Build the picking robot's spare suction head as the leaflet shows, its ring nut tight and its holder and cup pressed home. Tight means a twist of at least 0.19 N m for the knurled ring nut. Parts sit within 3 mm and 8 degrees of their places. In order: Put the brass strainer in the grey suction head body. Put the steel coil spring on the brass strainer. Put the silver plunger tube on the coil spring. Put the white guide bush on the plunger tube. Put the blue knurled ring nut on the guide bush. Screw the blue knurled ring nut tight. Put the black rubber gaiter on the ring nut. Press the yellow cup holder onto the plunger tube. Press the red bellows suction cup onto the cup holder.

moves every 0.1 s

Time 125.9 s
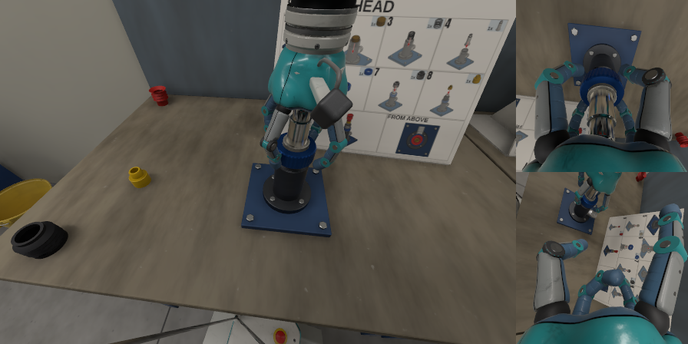C548 R565502296439571536551500586056t500465623i587500615m500534623r517500579e640457219 L511541304500600500436500423067t500540623i541500623m500460623r460500623e444469318 E516548

L500498500500445501500
L500498499500444500500
L499499499500444500500
L499499500500444501500
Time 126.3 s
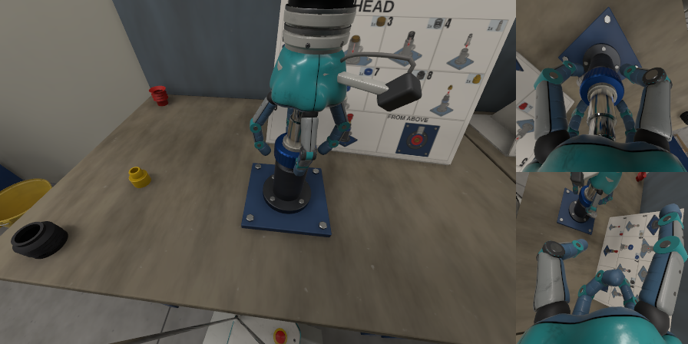C548 R565502296439571536551500586056t500465623i587500615m500534623r517500579e640457219 L511541304500600500512500401068t500541623i541500623m500459623r459500623e443471318 E516548

L500498500500444501500
L500498499500444501500
L500499499500445501500
L500499499500445501500
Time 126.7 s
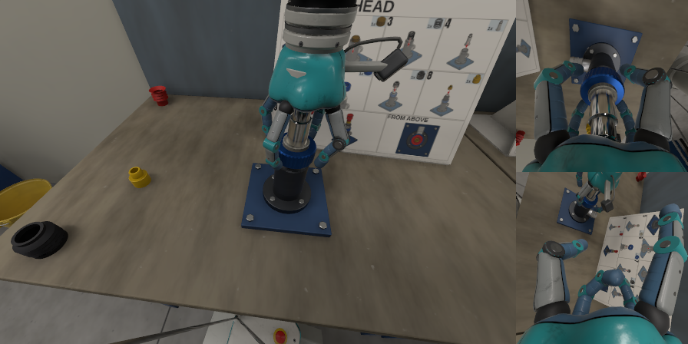C548 R565502296439571536551500586056t500465623i587500615m500534623r517500579e640457219 L512541304500600500581500441068t500541623i541500623m500459623r459500623e443474318 E516548

L500499499500444501500
L500499499500444501500e498503500
L500499499500444500500
L500498500500444500500
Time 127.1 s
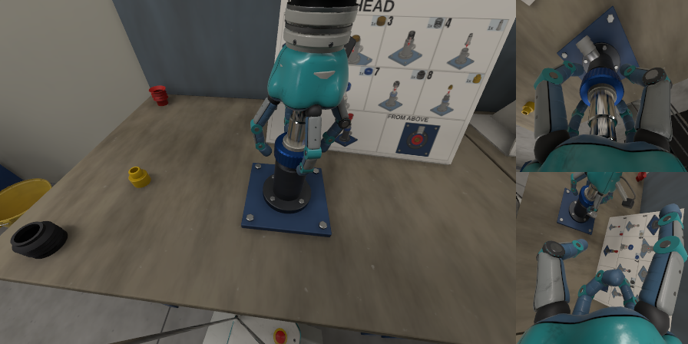C548 R565502296439571536551500586056t500465623i587500615m500534623r517500579e640457219 L512541304500600500598500520068t500541623i541500623m500459623r459500623e442475318 E516548

L499499499500444501500
L499499499500444501500
L500499499500444501500
L500498500500444501500
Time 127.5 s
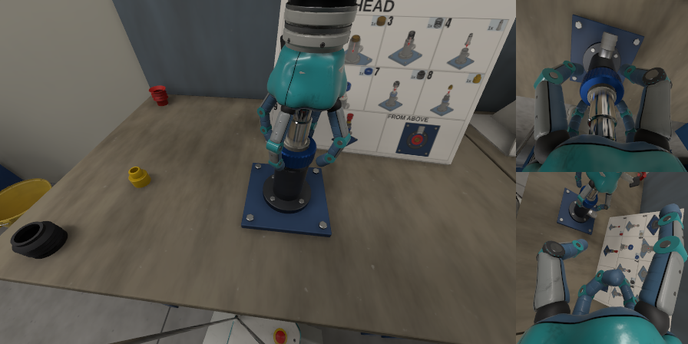C548 R565502296439571536551500586056t500465623i587500615m500534623r517500579e640457219 L512541304500600500552500586068t500541623i541500623m500459623r459500623e442479317 E516548

L500498499499444501500
L500499499499445500500
L500499500500445501500
L500499499500444501500
